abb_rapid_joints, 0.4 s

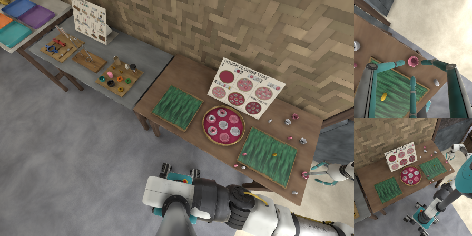R joints 48 103 -78 67 -68 66 -23, 270 -773 77, 0 1 -100, -95 30 0, 55, tips 0 -34 199, 29 17 199, -30 17 200. Torso joints 376. Base. Camera 52 -2 1077, 39 8 -92, 20 -98 -1
MoveAbsJ [47.6,102.8,-78.0,66.6,-67.8,65.8,-22.7], vmax, fine, tool0;
g_MoveTo 55.4;
Set_thumb [0.0,-34.1,199.0];
Set_index [29.3,16.9,199.1];
Set_middle [-29.9,17.0,199.6];
Set_torso [375.7];
Set_base [0.0,0.0,0.0];

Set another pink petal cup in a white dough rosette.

MoveAbsJ [47.1,102.0,-79.6,65.7,-67.0,63.8,-23.4], vmax, fine, tool0;
Set_thumb [0.0,-34.7,198.9];
Set_index [28.9,16.9,199.1];
Set_middle [-30.0,16.9,199.5];
Set_base [0.0,0.1,0.0];
